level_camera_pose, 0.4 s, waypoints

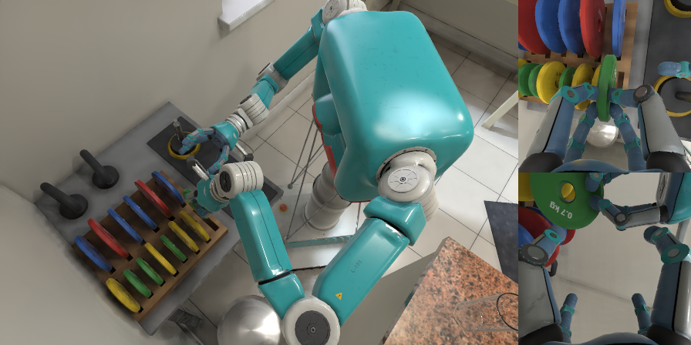R -143 695 406, -66 1 -75, -27 -94 22, 112, tips 0 -63 124, 62 0 123, 0 62 123, -62 0 123. L -136 737 311, -52 85 14, -7 -20 98, 12, tips 0 12 120, 13 0 122, 0 -14 122, -13 0 121. Base. Camera 1670, 2 88 47, 100 -2 0
R464674352434501425473406522112t500500500i500500500m500500500r500500500 L466684328448585514493480598012t500500500i500500500m500500500r500500500 B500500500

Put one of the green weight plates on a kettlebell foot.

Ri500500501m500501499r500500499 L456669331448584515494479598000t500483489i471500477m500530477r528500479
